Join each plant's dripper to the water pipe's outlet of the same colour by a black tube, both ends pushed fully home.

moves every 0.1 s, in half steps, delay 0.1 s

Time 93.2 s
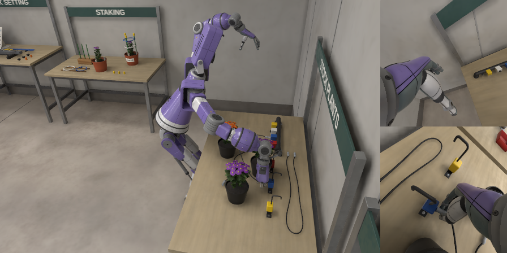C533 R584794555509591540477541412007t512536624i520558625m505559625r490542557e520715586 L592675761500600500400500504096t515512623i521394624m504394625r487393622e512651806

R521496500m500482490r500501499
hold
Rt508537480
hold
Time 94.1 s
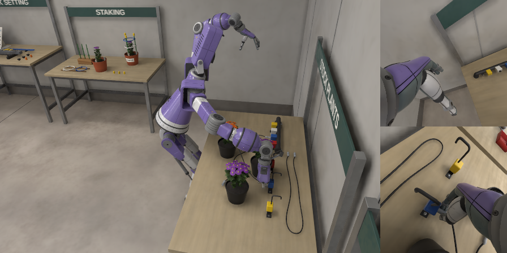C533 R586794555509591540477541412007t511535624i520557625m509558625r490543556e522716586 L592675761500600500400500504096t515512623i521394624m504394625r487393622e512651806

R504498505t501500500i500501500m500499500
R507498504499498497500t499499500m500501500
R506494501t499499500i499501500m500501500
R498478495t500499499i499501499m500501499
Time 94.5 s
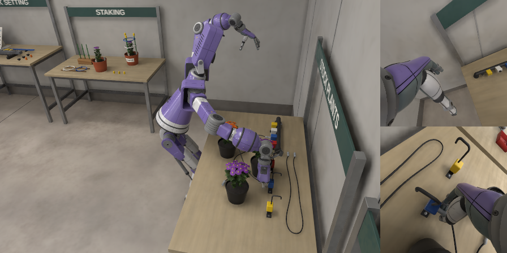C533 R586793555510591539478540411012t510533624i520560626m509561625r490543556e520715586 L592675761500600500400500504096t515512623i521394624m504394625r487393622e512651806

R492456489t500498499i499502499m501502499
R491430492t502494500i501505500m500504500r500499504
R490410497t503495501i502506501r500498506
R495398504501502498500t503497501m498502501r500497507
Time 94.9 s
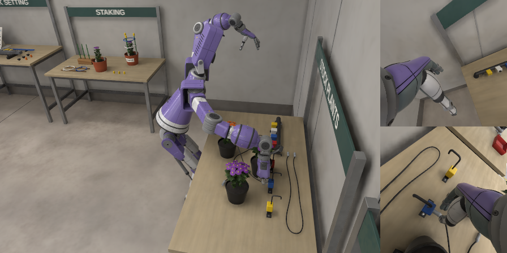C533 R585782554511591539478541411019t511530624i521562625m509564625r490542558e517713585 L592675761500600500400500504096t515512623i521394624m504394625r487393622e512651806

R499398511501504498500t502499500i502502500m498500500r500499505
R504396514503510495500t502500500r500500504
R506396515505516491500
R506400515505520487500
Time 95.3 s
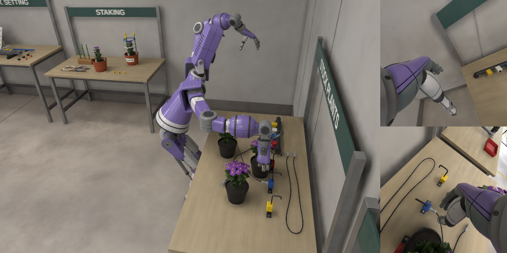C533 R585757556518590539474543414022t515528624i523565625m507565625r490541565e512708584 L592675761500600500400500504096t515512623i521394624m504394625r487393622e512651806

R505402519504524484500i501500500
R513416535504530484500
R520428555504532484500
R526448572504532484500
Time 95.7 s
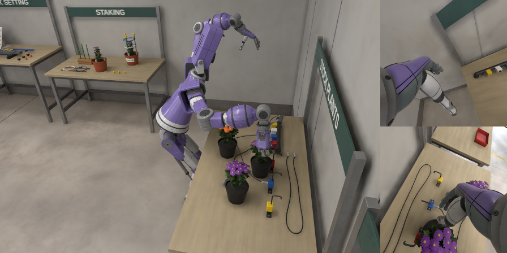C533 R588739564536586536462549421022t515528624i524565625m507565625r490541566e511706584 L592675761500600500400500504096t515512623i521394624m504394625r487393622e512651806

R526462584503534486500
R529478592504534489500e511490504
R531488600504534489500e519488506
R533496604504532489500e526488508
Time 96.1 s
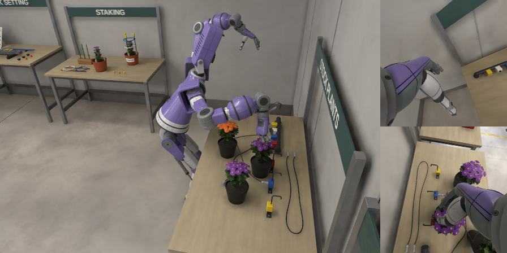C533 R595733582553581526449555434022t515528624i524565625m507565625r490541566e513704584 L592674761500600500400500504096t515512623i521394624m504394625r487393622e512650806

R534500606503532490500e537490512
R529504604500534491500e545486514
R522512604499536493500
R511524598498536495500
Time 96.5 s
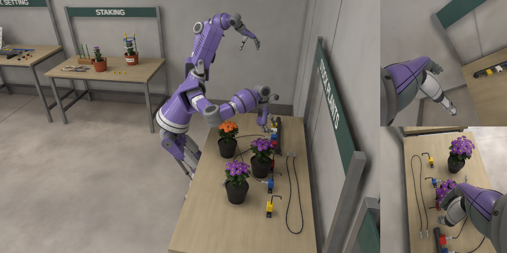C533 R601733604563577512438559448022t515528624i524565625m507565625r490541566e522702587 L592675761500600500400500504096t515512623i521394624m504394625r487393622e512650806

R501542588497536498500
R488562574495536502500
R477580561494536503500
R474590538491534504500e532516513
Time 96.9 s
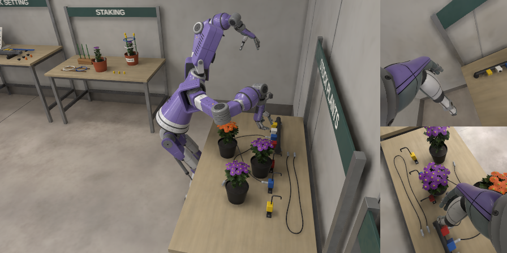C533 R599746620564577491426557464022t515528624i524565625m507565625r490541566e531703591 L592675761500600500400500504096t515512623i521394624m504394625r487393622e512650806

R475596520491534504500
R477602508488534505500
R480598503487532507500
R483596497487530507500
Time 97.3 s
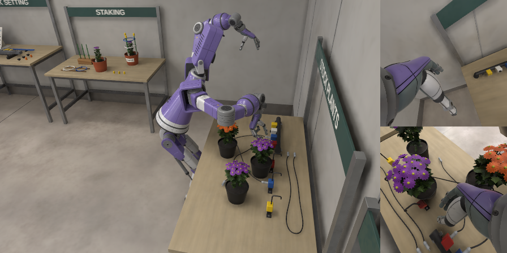C533 R595764622558577472418553476022t515528624i524565625m507565625r490541566e536707593 L592675761500600500400500504096t515512623i521394624m504394625r487393622e512651806

R484584496488528505500
R485564494491522504500
R489544496494514503500e515512511
R495524497496506503500
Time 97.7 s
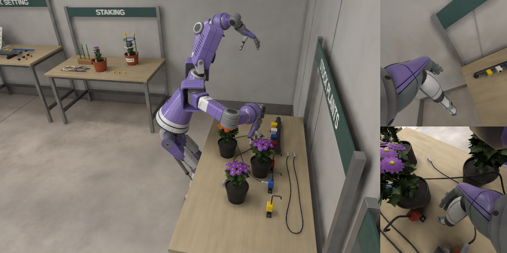C533 R591782620547576455413548488022t515528624i524565625m507565625r490541566e543715597 L592675761500600500400500504096t515512623i521394624m504394625r487393622e512651806

hold
hold
R498498499500500500500
R501502498500502500500t500503500i500497500m500497500
R506514490498508499500t500505500i500495500m500495500
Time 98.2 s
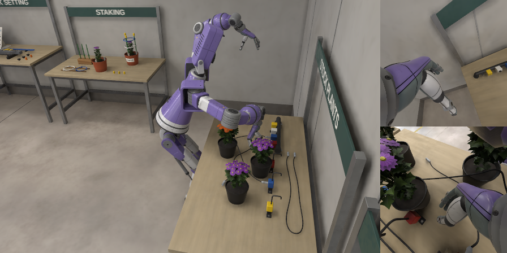C533 R591782620547576454413547489022t515528624i524565625m507565625r490541566e543715597 L592675761500600500400500504096t515512623i521394624m504394625r487393622e512651806

R509526480498514499500m500495500
R508536470497518498500t500504500i500496500m500496500
R507540467497520498500t500503499m499498499
R508542465496522500500t501514496i499493498m499493497r500500498
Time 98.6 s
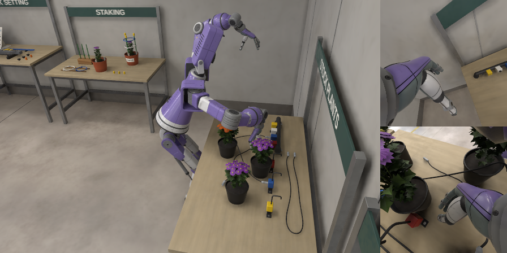C533 R592788615542574448412548497011t515533624i524559625m507559625r490541566e544718598 L592675761500600500400500504096t515512623i521394624m504394625r487393622e512651806

R510540466497520501500t500501500i499499500m500499500r500500501
R507534467498516499500t501509497i499495498m500496498r500500499
R502526469498512499500t499495502i500503501m500503502r500500501
R498514471
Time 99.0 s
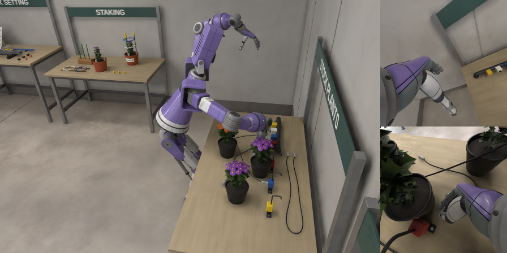C533 R594796607534573441413548509000t516541622i523555624m506555623r490541565e545721600 L593675761500600500400500504096t515512623i521394624m504394625r487393622e512651806

R495506476500502500500
R494500478t500497501
R495500476
R496498475
